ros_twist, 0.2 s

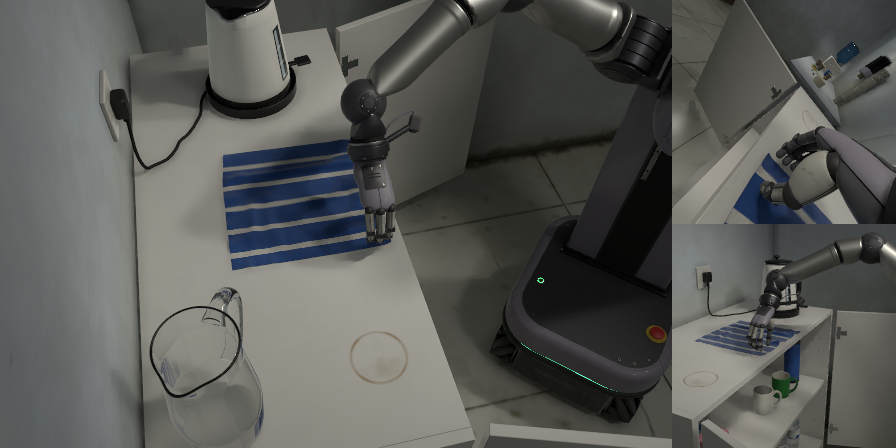R 539 -380 827, 1 1 -100, 75 66 1, 33, tips 13 17 104, 18 62 105, 3 62 106, -10 63 102. Camera 1133 -78 1654, -52 -34 -78, -54 84 -1

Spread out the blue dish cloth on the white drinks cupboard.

twist: {linear: {x: -0.001, y: 0.001, z: -0.020}, angular: {x: 0.00, y: 0.00, z: 0.00}}
gripper: {position: 0.034}
thumb: {thumb_x: 0.000, thumb_y: 0.000, thumb_z: 0.000}
index: {index_x: 0.000, index_y: 0.000, index_z: 0.000}
middle: {middle_x: 0.000, middle_y: 0.000, middle_z: 0.000}
ring: {ring_x: 0.000, ring_y: 0.000, ring_z: 0.000}
